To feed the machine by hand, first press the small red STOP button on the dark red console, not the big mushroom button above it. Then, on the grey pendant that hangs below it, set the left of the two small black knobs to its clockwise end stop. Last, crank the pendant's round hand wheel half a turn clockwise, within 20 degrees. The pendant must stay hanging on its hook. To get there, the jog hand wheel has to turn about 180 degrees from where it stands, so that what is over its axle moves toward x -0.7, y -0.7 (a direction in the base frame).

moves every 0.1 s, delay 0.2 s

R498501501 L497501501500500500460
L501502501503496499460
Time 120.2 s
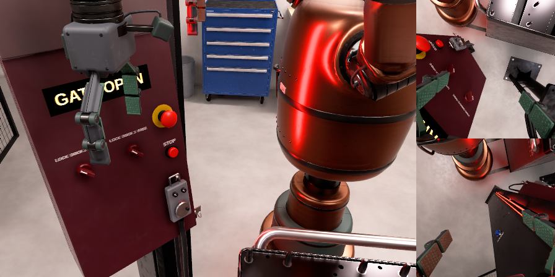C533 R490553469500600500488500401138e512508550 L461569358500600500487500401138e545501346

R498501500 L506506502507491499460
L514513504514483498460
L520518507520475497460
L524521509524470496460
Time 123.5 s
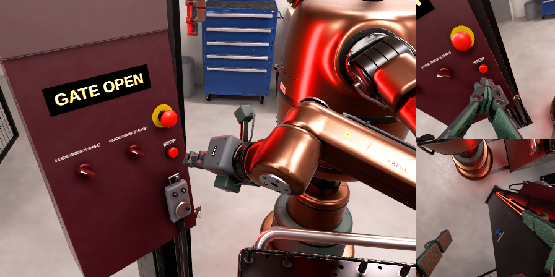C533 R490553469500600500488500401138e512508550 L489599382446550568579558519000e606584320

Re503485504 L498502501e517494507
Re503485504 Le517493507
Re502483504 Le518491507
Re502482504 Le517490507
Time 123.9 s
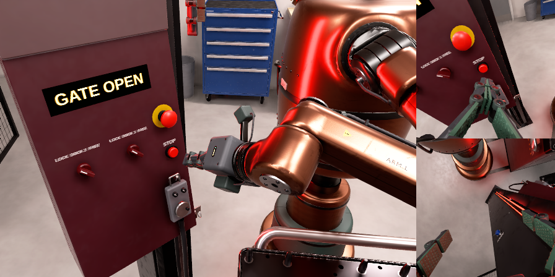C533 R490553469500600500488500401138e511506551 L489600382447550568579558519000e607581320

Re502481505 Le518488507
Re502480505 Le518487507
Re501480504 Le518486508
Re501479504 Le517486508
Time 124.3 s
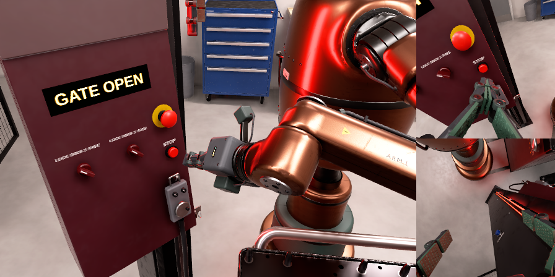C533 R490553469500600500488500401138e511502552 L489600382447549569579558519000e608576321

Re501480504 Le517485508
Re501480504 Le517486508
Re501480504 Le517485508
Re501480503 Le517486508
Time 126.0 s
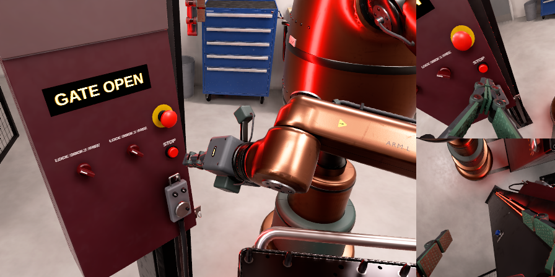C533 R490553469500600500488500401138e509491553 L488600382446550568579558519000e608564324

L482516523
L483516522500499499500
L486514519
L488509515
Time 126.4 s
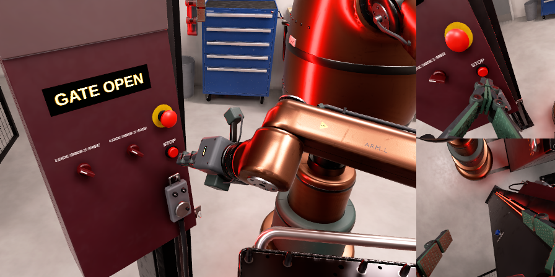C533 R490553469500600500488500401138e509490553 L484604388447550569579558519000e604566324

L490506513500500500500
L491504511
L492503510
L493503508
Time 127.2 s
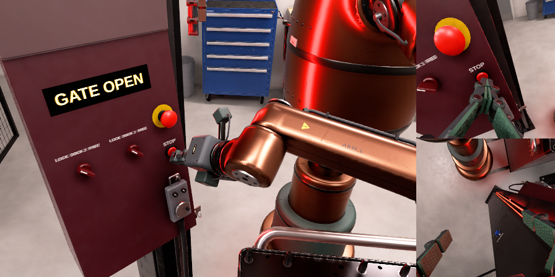C533 R490553469500600500488500401138e509490553 L480606394447550568579558520000e597570324

L497502503500500500516
L502501497
L508501488
L513503479501500500500
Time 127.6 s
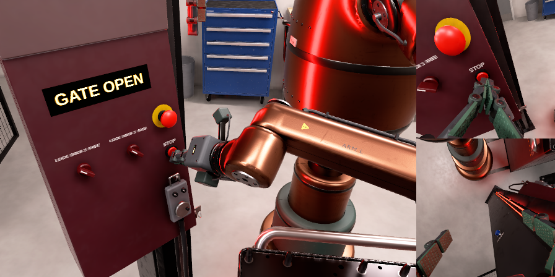C533 R490553469500600500488500401138e509491554 L480606393447549569579558520009e598569324

L512511475503499502500
L508521476505499503500
L502529481507499504500
L498533485508499504500
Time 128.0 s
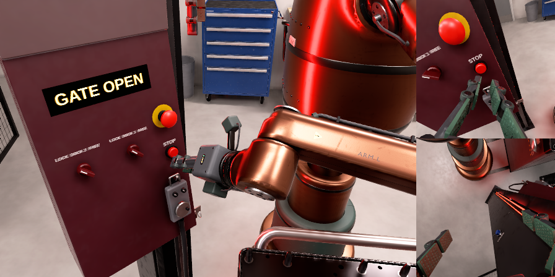C533 R490553469500600500488500401138e509491554 L484608387446547569578558521022e603569325

L496534488508500504500
R498501501 L495534489507500504500
L495529491506500503500
L496523493505499502500
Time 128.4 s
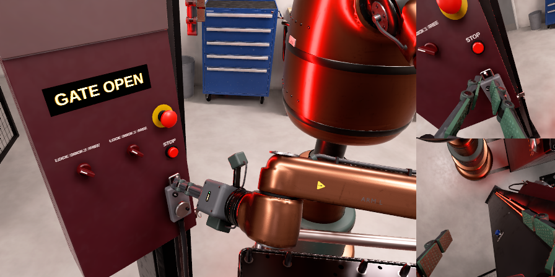C533 R490553469500600500488500401138e509490553 L484620380443536573574561528022e607582334

L497513496
hold
L499502500
hold
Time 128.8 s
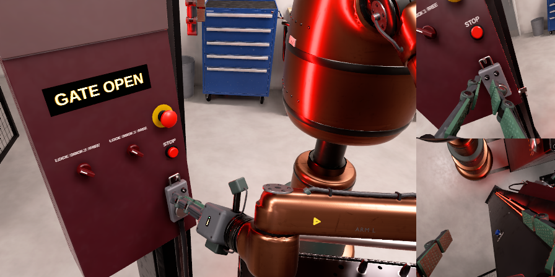C533 R490553469500600500488500401138e509490553 L483626378441532575573561531022e606588338

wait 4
L499502500
hold
hold
L496504505
L493507510
L490508514
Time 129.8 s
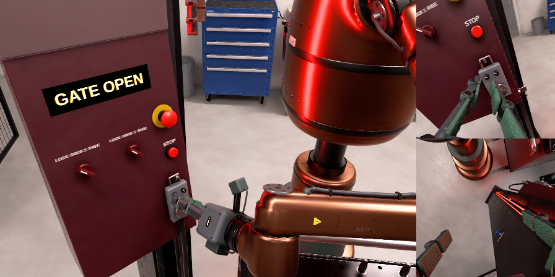C533 R490553469500600500488500401138e509490554 L484626378441532574573561531022e606587338

L490508514
L491506511
L493505508
hold
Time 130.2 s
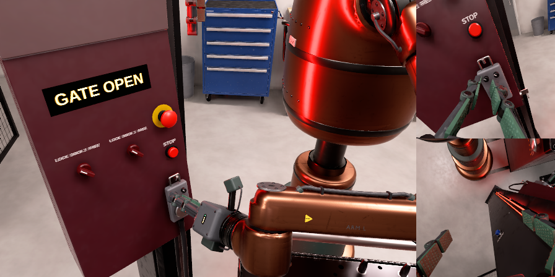C533 R490553469500600500488500401138e509490554 L481628383442532575573561531022e603590339

hold
hold
L499502501500500500487
hold
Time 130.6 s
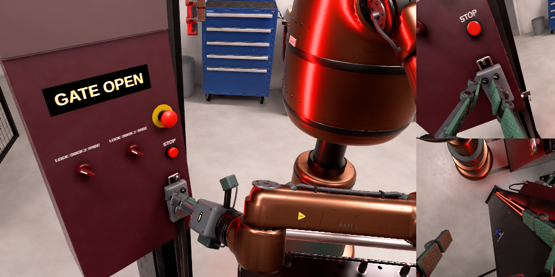C533 R490553469500600500488500401138e509490553 L480629384441532574573561531022e603590339

hold
hold
hold
hold
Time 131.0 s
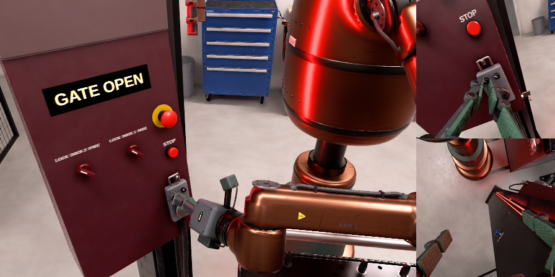C533 R490553469500600500488500401138e509490554 L480629384441532574573561531012e603590339

L498502500499501501500
L498501500494503507500
L498501500488506515500
L498501500481510524500
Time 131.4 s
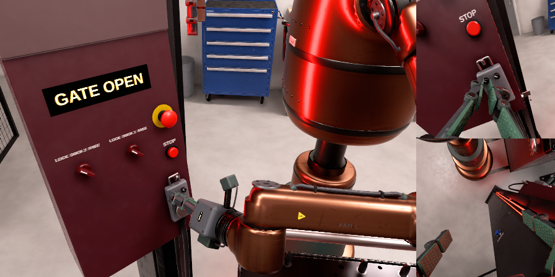C533 R490553469500600500488500401138e509490554 L480629384442532575572563529011e602590339

L498500500476513531500
L497500500473515535500
L498500501472516536500
L498500501471516536500
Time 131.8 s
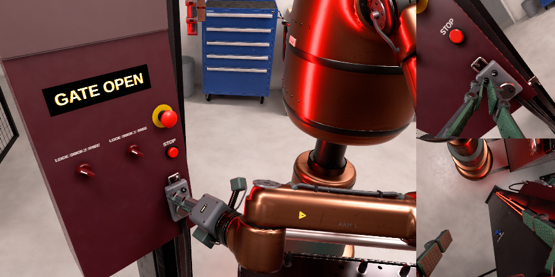C533 R490553469500600500488500401138e509490554 L479628384441532574553585505011e603593342

L498500501471515535500
L499500501471515535500
L498500501472515535500
L499500501474514532500
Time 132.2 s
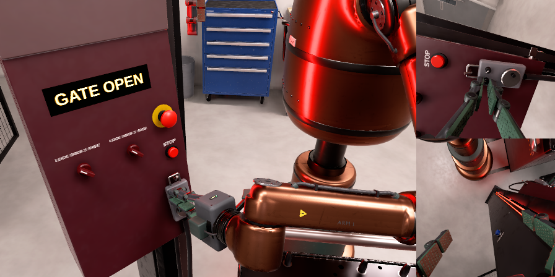C533 R490553469500600500488500401138e509490553 L479627384441532574509594467011e603597346

L499501501478512528500
L499501501483510522500
L499502501487507516500
L499502501492504509500
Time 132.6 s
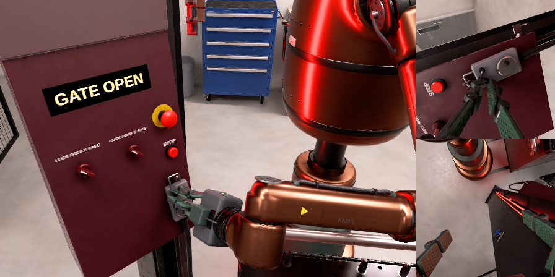C533 R490553469500600500488500401138e509490553 L479627384441532574468576443011e603600349

hold
hold
hold
hold
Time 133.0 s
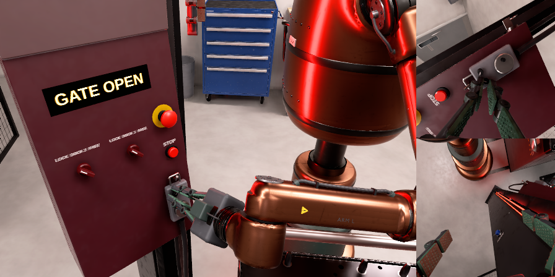C533 R490553469500600500488500401138e509490553 L479627385441532574457566438011e603601351

L499502500
L499502500500500499540
hold
hold
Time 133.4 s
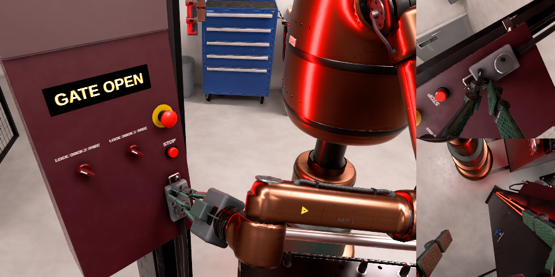C533 R490553469500600500488500401138e509490554 L479627385441532574457566438012e603600351

L498501501500500500500
hold
hold
L499501501
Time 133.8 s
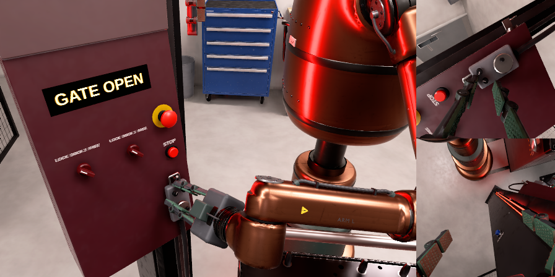C533 R490553469500600500488500401138e509490554 L479627384441532574457566438041e603600350

hold
L501500499
L503499496
L506499492504497495500
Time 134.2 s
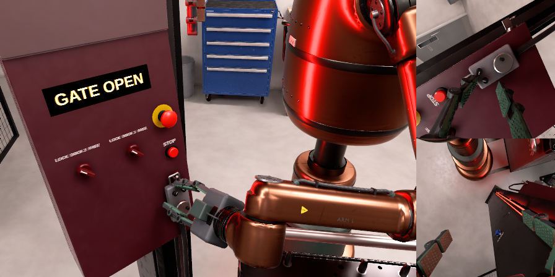C533 R490553469500600500488500401138e509490554 L479627384441532574457566438050e603600350

L508499489510492485500
L509502490517486474500
L507505492523481465500
L506508496526479460500
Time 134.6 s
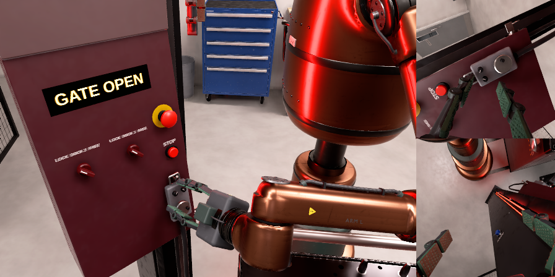C533 R490553469500600500488500401138e509490554 L482626381440534573473577442051e606598348

L504509498528477458500
L503509499528477457500
L503509499528477456500
L503509499527478456500
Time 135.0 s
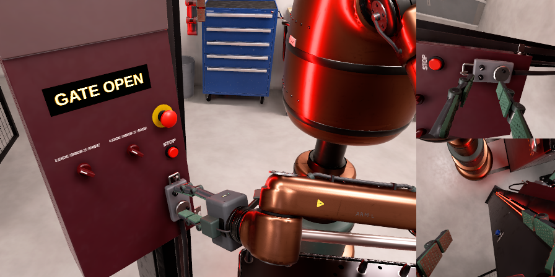C533 R490553469500600500488500401138e509490554 L484628380440541569529591471051e609592343

L502509499527478456500
L502509499527479455500
L501509499527479455500
L500509499527480454500e490478481
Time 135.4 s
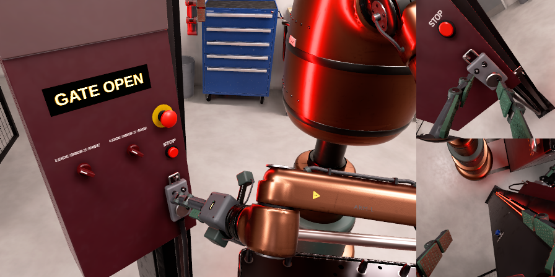C533 R490553469500600500488500401138e509490554 L486631379446549568575565512051e606586337

L500510499527481454500
L499509499527482454500
L499509499527483454500
L499508499527484454500
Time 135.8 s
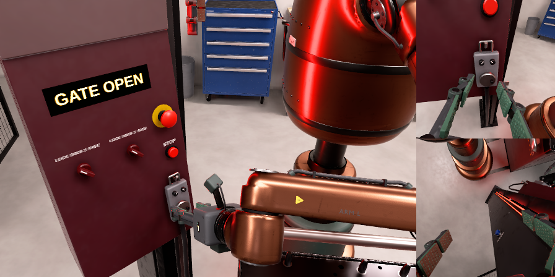C533 R490553469500600500488500401138e509490554 L486634379458552574589507545051e598581331

L499508498527484454500
L498508498526485455500
L498508498525486458500
L497507499521488464500
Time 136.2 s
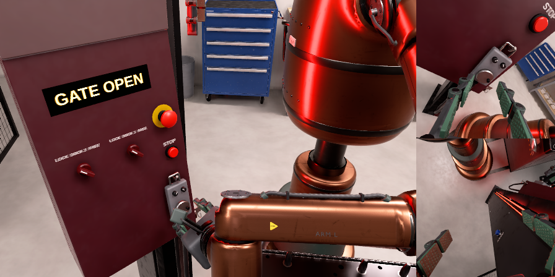C533 R490553469500600500488500401138e509490554 L486636378469547583569451553051e590579329

L498506499516490472500
L498504499510494482500
L499503500505497491500
L499502500502499497500
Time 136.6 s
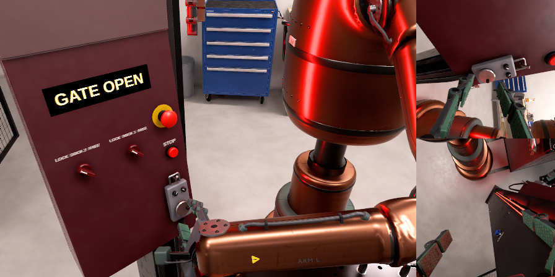C533 R490553469500600500488500401138e509490554 L486638378475536590532415543051e581580330

hold
hold
L496504507
L493506514
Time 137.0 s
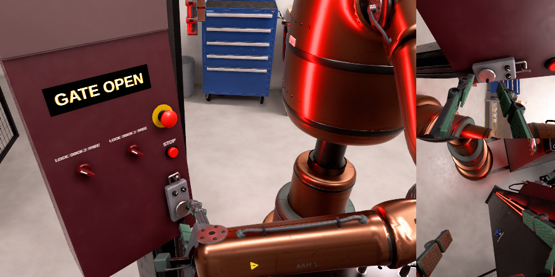C533 R490553469500600500488500401138e509490554 L486638378475535590529414542051e580580330

L492508518
L493508517
L495507513
L497505509
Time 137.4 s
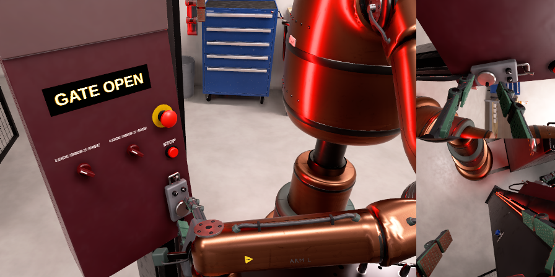C533 R490553469500600500488500401138e509490554 L484640383475535590529414541051e579582331

hold
hold
L498503502500500499500
hold
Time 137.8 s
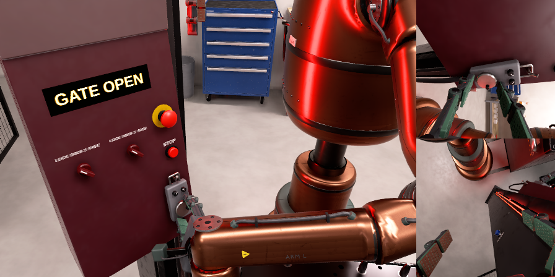C533 R490553469500600500488500401138e509490553 L484640385475535590529414542051e579583332

hold
L498503502500500500490
L498502502500500500490
L498502502500500500489
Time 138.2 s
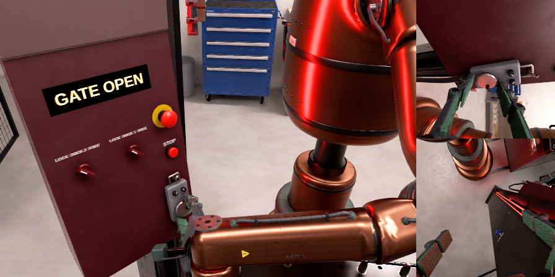C533 R490553469500600500488500401138e509490553 L484640385475536590529414542051e579583332

hold
hold
hold
hold
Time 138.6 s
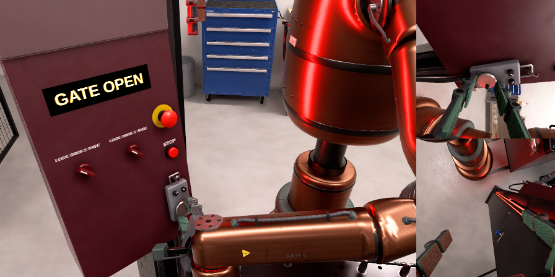C533 R490553469500600500488500401138e509490554 L484640385475536590529414542041e579583332

L497503502497501503500
L497503502494502507500
L498503502491503512500
L498503502488504516500
L498503502486504518500
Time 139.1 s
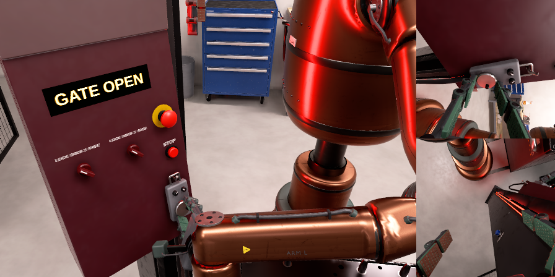C533 R490553469500600500488500401138e509490554 L484640385475538589533417545041e579582331

L497503502485504519500
L497503502486504519500
L498503502486504519500
L498503502486505519500
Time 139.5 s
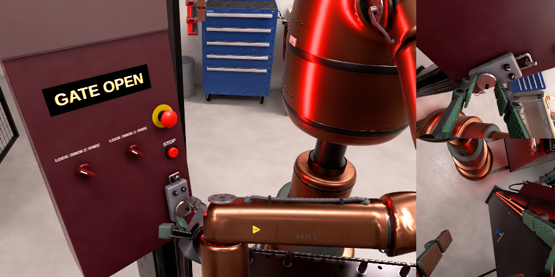C533 R490553469500600500488500401138e509490554 L484640385470546583551434555041e584580330

L498503502485505519500
L497503502485505519500
L498503502485504519500
L498503502486504519500
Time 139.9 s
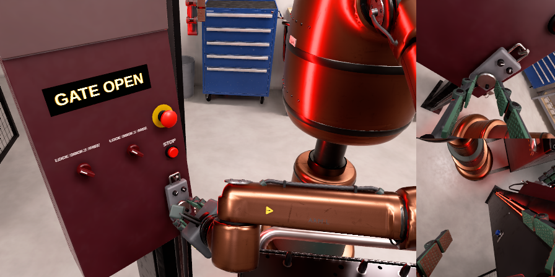C533 R490553469500600500488500401138e509490554 L484640385463552577567458561041e589579329

L498503502486504519500
L498503502486505518500
L498503502485505518500
L498503502485504519500
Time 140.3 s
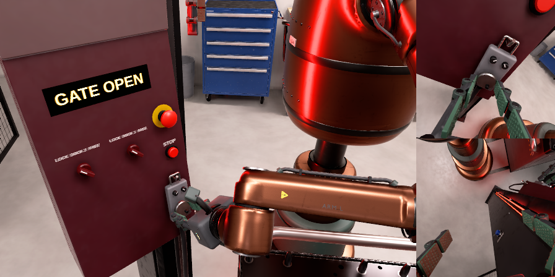C533 R490553469500600500488500401138e509490553 L484640385453556568577488563041e597578329

L498503503485504519500
L498503503486504519500
L498502502485505519500
L498502502485505519500
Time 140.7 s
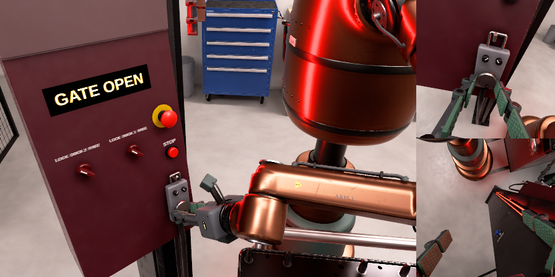C533 R490553469500600500488500401138e509490553 L484640385444556561580517558041e603579331

L498502502485504518500
L499502503488504516500
L498502503490503513500
hold
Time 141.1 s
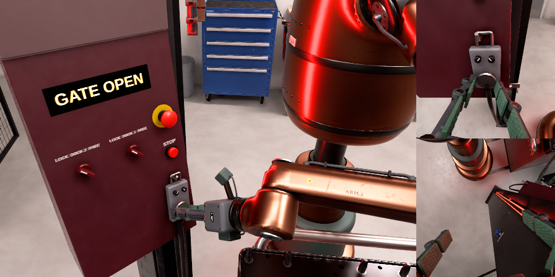C533 R490553469500600500488500401138e509490553 L484640385436553555577540550041e607581333

hold
hold
hold
L498502503500500500510
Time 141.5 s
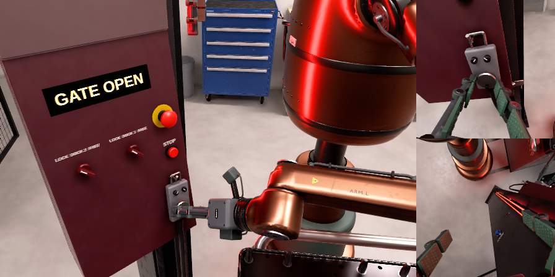C533 R490553469500600500488500401138e509490554 L484640385432551553574550546041e610583335

hold
hold
hold
L499502501
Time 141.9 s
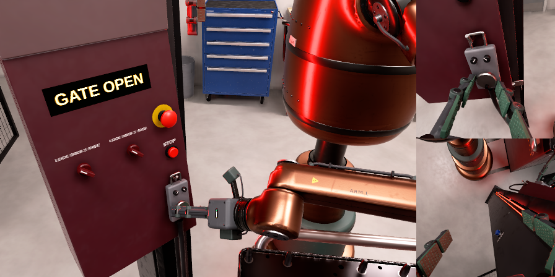C533 R490553469500600500488500401138e509490554 L484640385432551553573550546051e610583336

L500501499
L501501498501500499500
L502501496503499495500
L502501496507498491500
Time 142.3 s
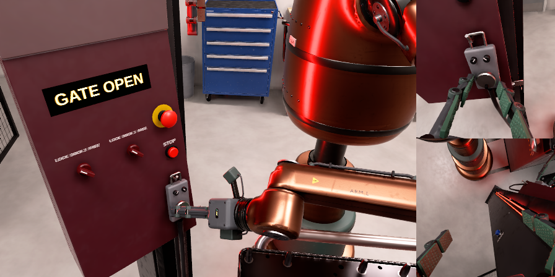C533 R490553469500600500488500401138e509490554 L484640385432551553573550546051e611583336

L501501497510497486500
L500500498513496484500
L499501500513496483500
L499502500514496482500
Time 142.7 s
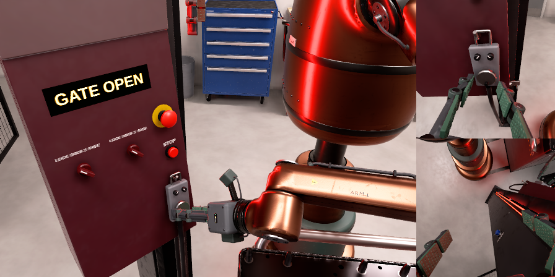C533 R490553469500600500488500401138e509490554 L485640383437553556577537552051e609580333

L499502500513497482500
L498501500514497482500
L499502500513496482500
L498501501513496483500
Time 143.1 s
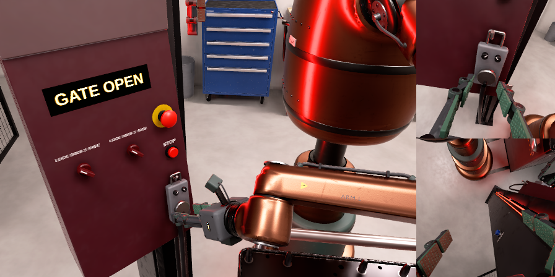C533 R490553469500600500488500401138e509490553 L486640383446556563580511559051e603577330

L499501501513496483500
L498501500514496483500
L499502500514496482500
L498502500513497482500
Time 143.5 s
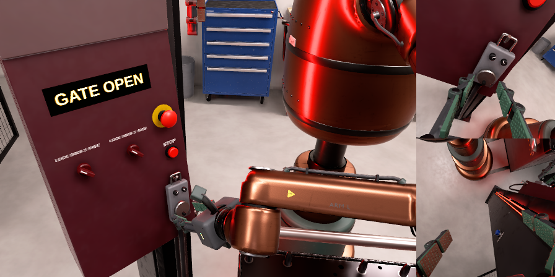C533 R490553469500600500488500401138e509490554 L486640383455555570575481563051e596576328

L498502501513497482500
L498501501513496483500
L499501501514496483500
L499501500514496483500
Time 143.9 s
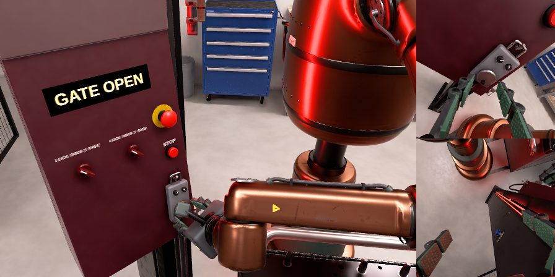C533 R490553469500600500488500401138e509490554 L485640383463552577567458561051e592576328

L498502500513496482500
L498502500513496482500
L498502501513496482500
L498503501512497484500
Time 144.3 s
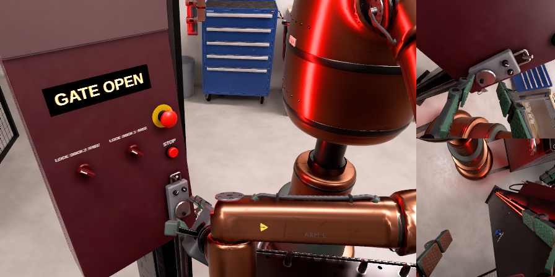C533 R490553469500600500488500401138e509490554 L485640383470545584550433554051e585578328

L496503503510497487500
L495503504507498491500
L494503506504499495500
L495503505
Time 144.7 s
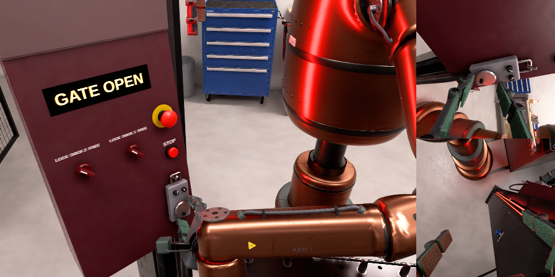C533 R490553469500600500488500401138e509490554 L485640384474539588536419547051e581580330

hold
hold
hold
hold
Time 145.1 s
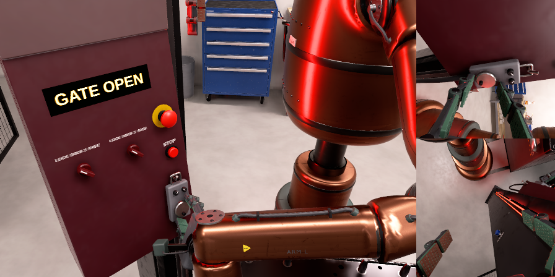C533 R490553469500600500488500401138e509490553 L484640385474538589533417545051e579581330

L497502501500499500490
L497502500499499501490
L496502500497500504490
L496501501494501507491
L497501501490502512500
L497501501488503516500
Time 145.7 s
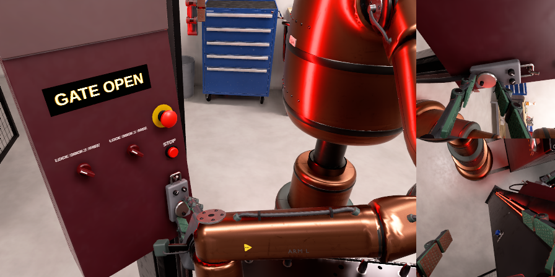C533 R490553469500600500488500401138e509490554 L484640384473539588535419547042e580580330

L498502502486504518500
L498501502486505518500
L498501502485505518500
L497502502485504519500
